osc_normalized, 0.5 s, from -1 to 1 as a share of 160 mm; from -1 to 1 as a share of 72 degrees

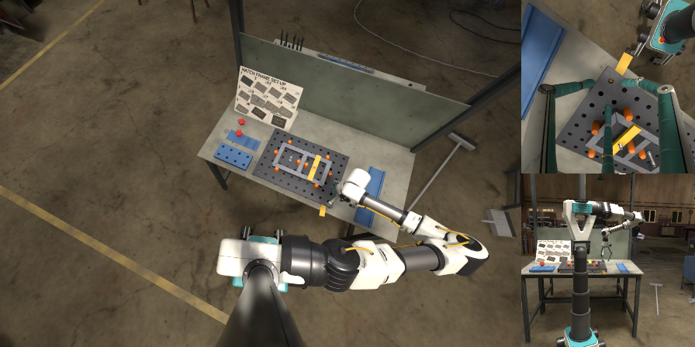R 349 -370 946, 0 0 -100, 23 97 0, 59, tips 0 -36 200, 31 18 200, -31 18 200. Base. Camera 28 -8 2041, 36 4 -93, 11 -99 -1

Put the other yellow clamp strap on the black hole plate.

[-0.001, 0.000, 0.001, 0.000, 0.000, 0.000, 0.33, 0.000, 0.000, 0.000, 0.000, 0.000, 0.000, 0.000, 0.000, 0.000, -0.496, 0.342, -0.001]
